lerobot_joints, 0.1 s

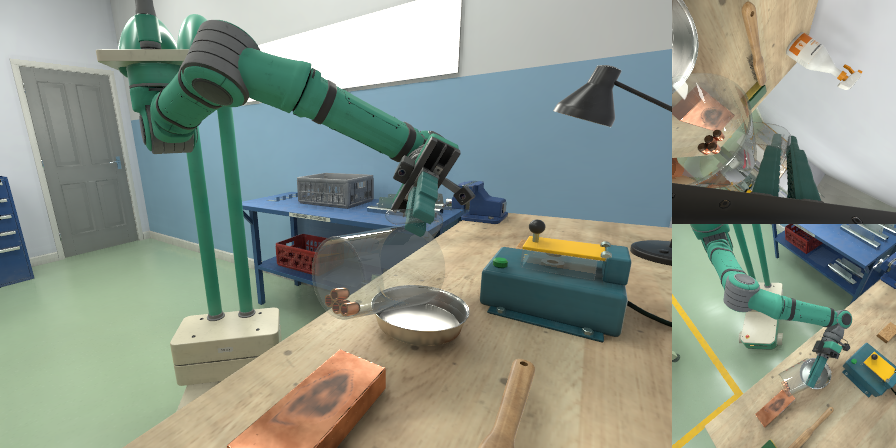R joints -25 104 -120 81 -133 111 7, 666 459 203, 89 -40 -23, 38 35 86, 9. Camera 1049 304 302, -96 13 -24, 14 99 -3
{"j1.pos": -25.0, "j2.pos": 103.6, "j3.pos": -119.7, "j4.pos": 80.9, "j5.pos": -132.6, "j6.pos": 111.0, "j7.pos": 6.8, "grip.pos": 7}

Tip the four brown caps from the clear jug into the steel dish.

{"j1.pos": -27.7, "j2.pos": 103.1, "j3.pos": -122.1, "j4.pos": 78.7, "j5.pos": -133.5, "j6.pos": 112.5, "j7.pos": 4.7, "grip.pos": 0}
